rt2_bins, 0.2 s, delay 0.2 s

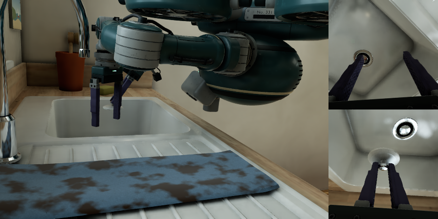R 412 92 198, 39 37 -84, -68 73 0, 19. L 304 274 193, 0 0 -100, 0 100 0, 80. Camera -131 847 395, 41 -88 -23, -90 -44 7

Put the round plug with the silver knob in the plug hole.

0 123 145 96 129 127 137 255 128 128 128 128 128 128 0
